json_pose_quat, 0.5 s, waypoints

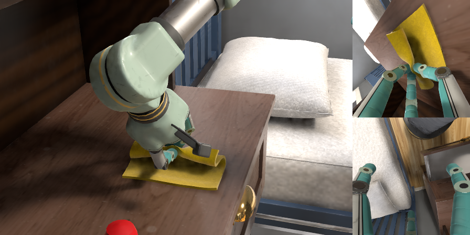R 449 58 949, 0 0 -100, 0 100 0, 142, tips 0 -82 147, 71 41 147, -71 41 147. L 397 603 846, 46 -45 -77, -56 52 -64, 1, tips 0 13 146, 4 -4 149, -5 -2 149. Camera -243 906 1244, 81 -39 -44, -45 -89 -3
{"right": {"position": [0.449, 0.058, 0.949], "rotation": [0.000, 0.000, -1.000, 0.000], "gripper": 0.142, "thumb": [0.000, -0.082, 0.147], "index": [0.071, 0.041, 0.147], "middle": [-0.071, 0.041, 0.147]}, "left": {"position": [0.397, 0.603, 0.846], "rotation": [0.130, -0.374, 0.862, -0.316], "gripper": 0.001, "thumb": [0.000, 0.013, 0.146], "index": [0.004, -0.004, 0.149], "middle": [-0.005, -0.002, 0.149]}}

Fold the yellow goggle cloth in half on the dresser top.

{"left": {"position": [0.390, 0.610, 0.835], "rotation": [0.164, -0.359, 0.833, -0.388], "gripper": 0.034, "thumb": [0.000, -0.009, 0.132], "index": [-0.029, 0.016, 0.118], "middle": [0.029, 0.017, 0.118]}}
